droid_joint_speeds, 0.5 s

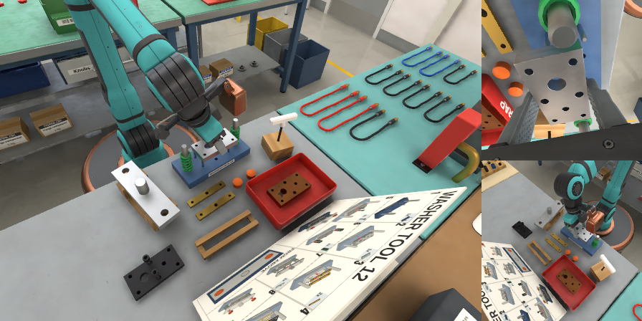R joints -8 -15 117 22 78 -95, 487 139 90, -5 36 -93, -99 -14 0, 56. Camera 892 -63 575, -51 37 -77, 52 85 6

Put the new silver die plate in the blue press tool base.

[0.00, -0.02, 0.06, 0.00, -0.03, -0.01, 0.58]
